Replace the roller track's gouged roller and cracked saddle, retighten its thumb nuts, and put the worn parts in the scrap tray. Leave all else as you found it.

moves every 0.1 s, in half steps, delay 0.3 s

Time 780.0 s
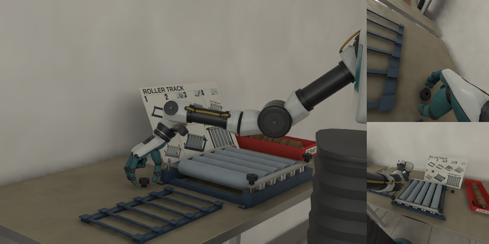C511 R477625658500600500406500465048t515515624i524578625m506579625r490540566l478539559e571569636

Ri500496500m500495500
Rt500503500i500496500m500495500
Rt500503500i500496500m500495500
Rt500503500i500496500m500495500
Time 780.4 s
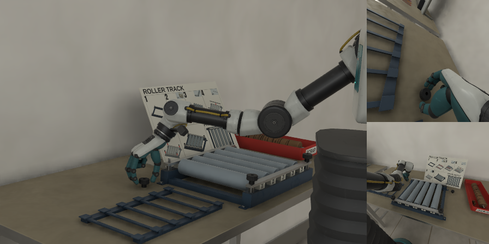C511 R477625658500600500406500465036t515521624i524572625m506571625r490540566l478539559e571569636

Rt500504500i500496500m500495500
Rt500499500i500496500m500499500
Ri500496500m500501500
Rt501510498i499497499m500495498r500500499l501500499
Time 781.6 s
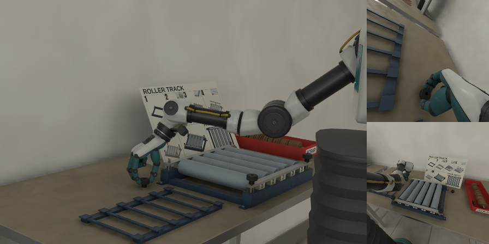C511 R477625658500600500406500465024t515526624i524566625m506564625r490540561l479540555e571569636

R507428502500494500500
R514430507500488500500r500501498l500501499
R523434515500478500500
R531442523500468500500t501519494l500501499
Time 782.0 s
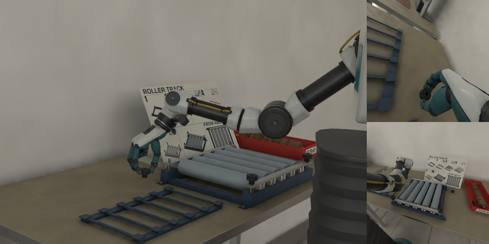C511 R477616658500600500407500464024t515526624i524565625m506564625r490541558l479540553e571570636

R537452531500460500500t502522493i498490497m500489496r499501499l500501499
R545464536499454498500t502525492i498488497m500487495
R551476542499448498500t502526491i498487496r499501499
R553486544499446498500m499486494
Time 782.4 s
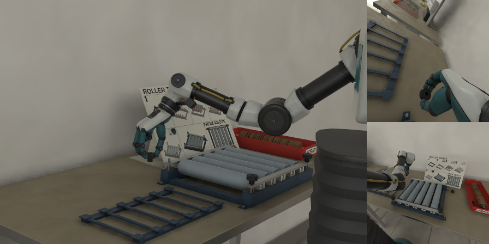C511 R481605661499600501413500450024t515526624i524565625m506564625r490542556l478541552e572568641

R551496542498444501500
R545504536498444501500
R531514523500450500500
R515518508500462500500t503523493i498489497m500488495r500501500
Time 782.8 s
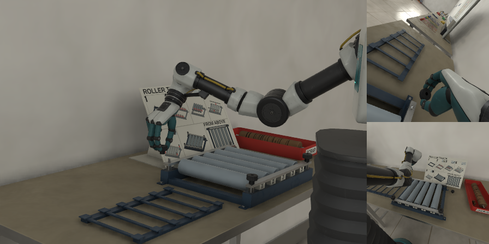C511 R490601670500600501435500424023t515527624i524565625m506564625r490543556l478542551e572563651

R506512500500478500500t503525491i498487496m500486494
Rt503523493i498489497m500488495
R503496497502498499500t502517495i499491497m500490496
hold
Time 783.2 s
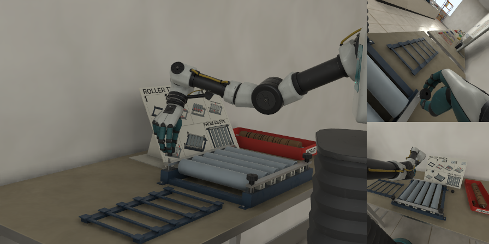C511 R495604674500600500460499408023t515526624i524565625m506564625r490543556l478542551e569555655

Rt501517495
Rt501518495
hold
R501498496
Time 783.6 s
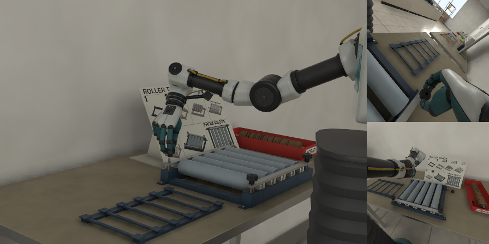C511 R495605674500600500462500407024t515526624i524565625m506564625r490543556l478542551e567553655

R500500494
R500502494
R501502496
hold
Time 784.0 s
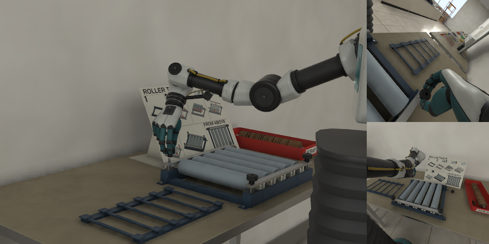C511 R495605674500600500462500407024t515526624i524565625m506564625r490543556l478542551e567553655

R503498497500500500500
R503496497
hold
hold
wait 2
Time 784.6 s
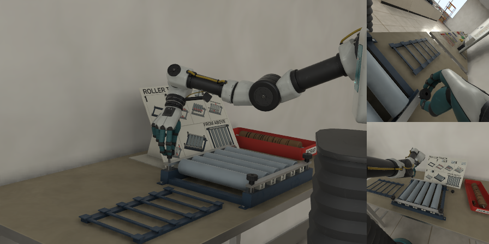C511 R495606674500600500462500407024t515526624i524565625m506564625r490543556l478542551e567553654

R503498497
R503502497
R503504497
R503504497
R503502497
R503502497
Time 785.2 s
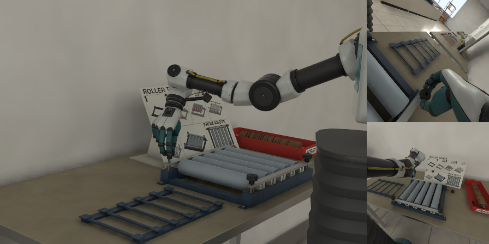C511 R495607674500600500462500407024t515526624i524565625m506564625r490543556l478542551e567553654

hold
R501500496
hold
R503498497
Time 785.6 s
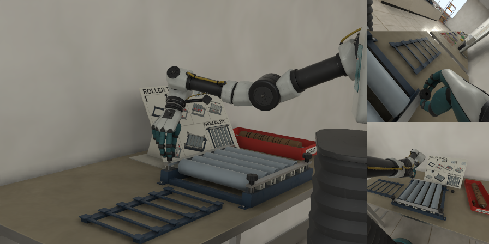C511 R495608674500600500462500407024t515526624i524565625m506564625r490543556l478542551e566552654

hold
hold
hold
hold
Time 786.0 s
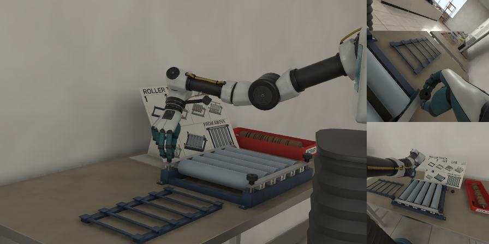C511 R495608674500600500462500407024t515526624i524565625m506564625r490543556l478542551e566552654

hold
R505494497
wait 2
Rt503521494i498491498m500489496
Rt503524492i498489497m500488495
R503494497500502500500t504531488i497485495m499485493
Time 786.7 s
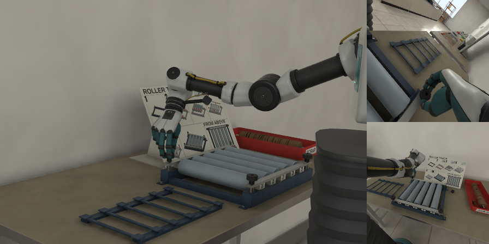C511 R495608674500600500462500407024t515526624i524565625m506564625r490543556l478542551e567553654

R503496497500512500500t505537484i497482493m499481491
R503496497500526500500t505538483i497481493
R503496497500542500500t504531488i498485495m499484493
R503496497500556500500t504529489i498486495m499485493
R503496497500564500500t505532487i498484494m499483492
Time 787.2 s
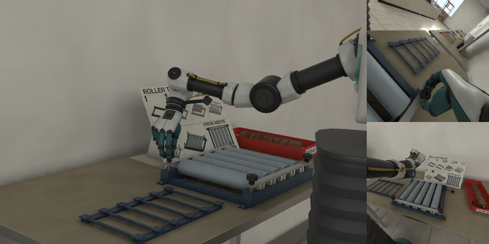C511 R495608674500600500458500409023t515527624i523565625m507564625r490543556l478542551e567554654

R503496497500566500500t505536484i497482493m499481491
R503496497500566500500t506538483i497481493
R504496499500566500500m499480490
R504496499500566500500
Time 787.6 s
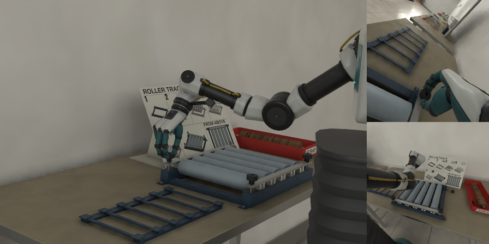C511 R495608674500600500429500430023t514527624i524565625m507564625r490543556l478542551e577566654

R504496499502564499500
R503496497502564499500
R503496497502566499500
R503496497500566500500
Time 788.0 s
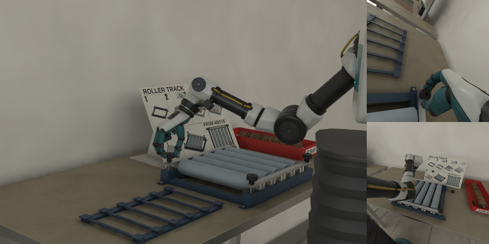C511 R495608674500600499406500466023t515527624i524565625m508565625r490543556l478542551e586575651

R503496497500566500500
R503496497502566499500
R503496497502566499500
R503496497501566498500
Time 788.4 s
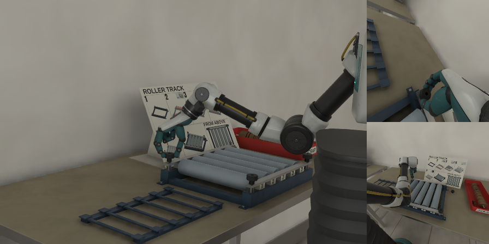C511 R495608674500600499400500508023t515527624i524565625m508565625r490543556l478542551e589581644

R503496497501564498500
R503496497501566498500
R503496497502566499500
R503496497502566499500
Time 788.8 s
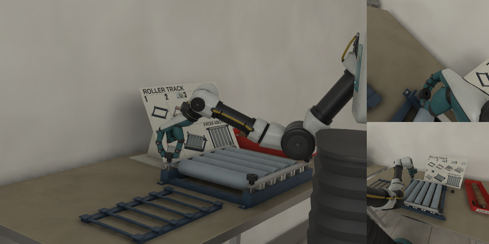C511 R495608674500600499413500549023t515527624i524565625m508565625r490543556l478542551e588583635

R503496497502564499500
R503496497499566498500t505531488i498484495m497483492
R503496497499566498500t505527491i498487496m497485494
R501496498499566498500t505529489i497486495m497484493
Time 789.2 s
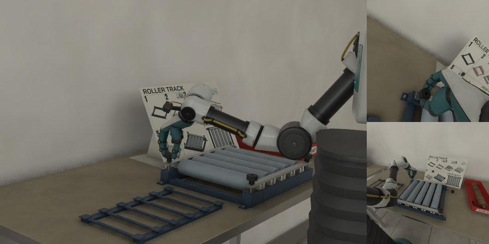C511 R496608674499600500442500581023t516527624i524565625m509565625r490543556l478542551e583582627

R501496498502564499500t503527490m499486493
R501496498502564499500m500487494
R501496498502566499500
R501496498500564500500
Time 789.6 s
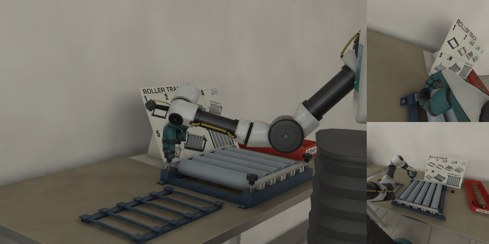C511 R496608674500600500481500598023t518527624i523566625m506563625r490543556l478542551e576577623

R501496498500562500500t501527490i499487496
R501496498500552500500t502531488i498485495m499485493
R501496498500540500500t502535485i498483494m499483492
R503496497500524500500t504538483i497481493m499481491
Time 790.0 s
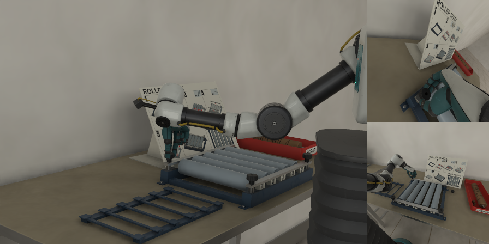C511 R496609674500600500524500597023t518526624i523565625m506563625r490543556l478542551e567568623

Rt503532488i498485495m499485493
Rt502527490i498487496m499487494
Rt503531488i497485495m500485493
Rt503535485i497483494m500484492
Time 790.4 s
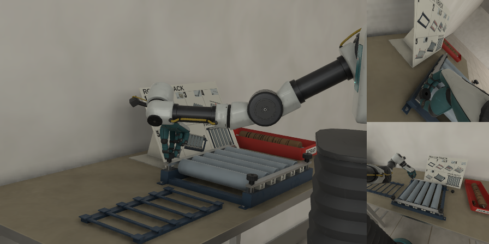C511 R496609674500600500546500589022t516527624i524565625m506563625r490543556l478542551e561560625

Rt501519495i499491498m500491497
R499496498t499500500i501500500m499500500
R499496498500492500500t500498500i500502500m500502500
R499496498500476500500t500496500i500504500m499504500
R501498498500452500500t500491500i500511500m500511500r500499502l500499501
R501496498501432502500t499489500i500512500m501515500r500500504l501497503
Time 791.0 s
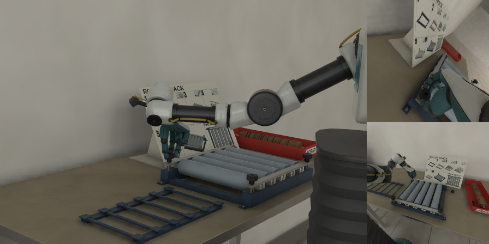C511 R496608674500600500546500589024t516525624i525565625m505564625r490543556l478542551e560559625

R503498497501418502500t499494500i499507500m501510500r500499504l501498505
R501496498501412502500m501503500r500497504
R501496498500410500500t500501500r500497504l500500502
R501496498500410500500r500499504l500500502
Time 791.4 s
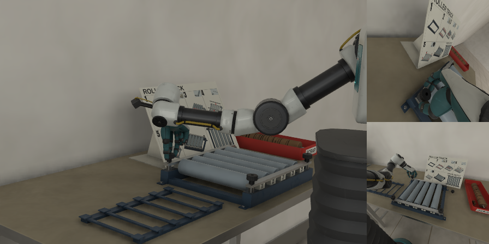C511 R495609674500600500521500598043t516517624i525576625m505575625r490542558l478540552e566567623

R501496498500410500500r500501503
R503496497500412500500r500500502l500500502
R502496499501412502500r500500502
R501498498501412502500l500500502
